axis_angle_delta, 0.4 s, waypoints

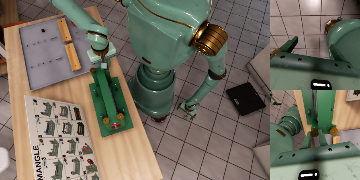R 378 -78 1038, 0 -1 -100, 91 -41 1, 24. L 75 343 423, 1 1 -100, 0 -100 -1, 110. Base. Camera 645 316 1765, -32 -26 -91, -64 77 1

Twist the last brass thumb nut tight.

right position: 0.2 0.3 0.0; rotation: 0.01 -0.01 -1.00 56.7; gripper: 0.0
left position: 0.0 0.0 0.0; rotation: -0.71 0.71 -0.01 0.1
base: 0.0 0.0 0.0
